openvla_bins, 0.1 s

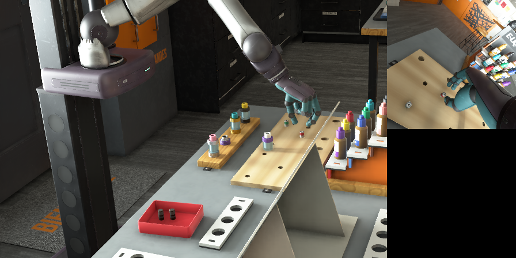R 296 -24 1759, 8 91 40, 93 7 -35, 24, tips 15 27 124, 23 67 126, 6 66 125, -10 40 66, -21 39 59. Base. Camera 733, -8 -92 -38

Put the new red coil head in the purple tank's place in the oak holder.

128 129 128 128 128 128 64 128 128 128 128 128 128 128 128 128 128 128 128 128 128 128 128 128 128
